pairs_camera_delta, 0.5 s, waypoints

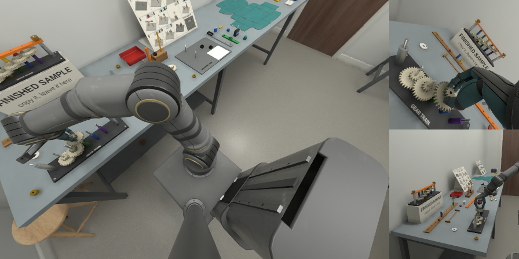R -463 27 488, 0 43 90, -78 -57 27, 18, tips 13 23 104, 21 53 105, 5 54 105. Base. Camera 551, 0 -44 -90

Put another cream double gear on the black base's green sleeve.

position x=+0 y=+16 z=+31 grip=-15 thumb thumb_x=+2 thumb_y=+15 thumb_z=-4 index index_x=-2 index_y=-9 index_z=-3 middle middle_x=+0 middle_y=-7 middle_z=-3 | base forward=+0 left=+0 turn_left=+0.0
